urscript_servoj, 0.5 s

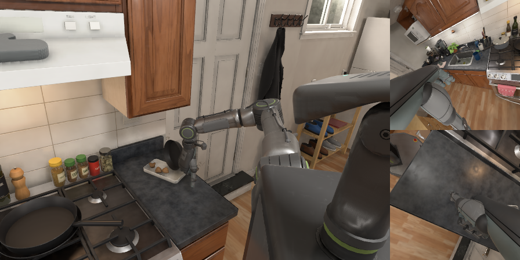R joints -21 89 95 83 -74 -37, 287 -762 982, -54 -42 -73, 58 43 -69, 0, tips 76 114 94, 24 49 74, 6 47 74, -13 44 70, -31 50 83. L joints 21 146 110 137 -58 21, 442 404 1521, 0 0 -100, -100 0 0, 114, tips 18 13 147, 25 -124 148, 5 -124 149, -15 -125 145, -33 -123 122. Torso joints 827. Camera 224 252 1700, 9 -89 -44, -99 -13 6
servoj([-0.3725, 1.5467, 1.6612, 1.4503, -1.2977, -0.6389]) # right
rq_move(255) # right
set_thumb([0.076, 0.114, 0.094]) # right
set_index([0.024, 0.049, 0.074]) # right
set_middle([0.006, 0.047, 0.074]) # right
set_ring([-0.013, 0.044, 0.070]) # right
set_little([-0.031, 0.050, 0.083]) # right
servoj([0.3673, 2.5532, 1.9254, 2.3986, -1.0044, 0.3584]) # left
rq_move(0) # left
set_thumb([0.018, 0.013, 0.147]) # left
set_index([0.025, -0.124, 0.148]) # left
set_middle([0.005, -0.124, 0.149]) # left
set_ring([-0.015, -0.125, 0.145]) # left
set_little([-0.033, -0.123, 0.122]) # left
set_torso([0.827])

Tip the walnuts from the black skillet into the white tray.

servoj([-0.2042, 1.4206, 1.7064, 1.2107, -1.6129, -0.5475]) # right
set_index([0.025, 0.051, 0.074]) # right
set_middle([0.007, 0.049, 0.074]) # right
set_ring([-0.012, 0.044, 0.069]) # right
servoj([0.3698, 2.5500, 1.9264, 2.3953, -1.0066, 0.3607]) # left
